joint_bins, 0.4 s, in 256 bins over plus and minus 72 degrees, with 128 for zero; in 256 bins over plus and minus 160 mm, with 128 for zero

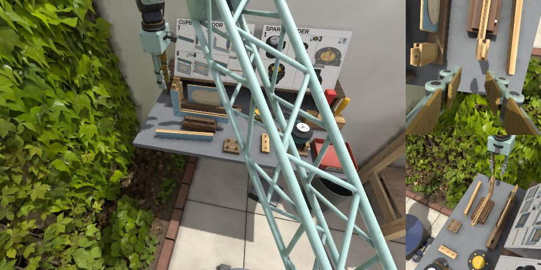R joints -37 50 67 -1 62 -53, 802 580 1058, 1 0 -100, -100 -1 -1, 46. Torso joints 155. Camera 56 227 1582, 64 14 -75, 21 -98 0

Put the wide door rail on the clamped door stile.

132 140 102 128 143 123 66 128
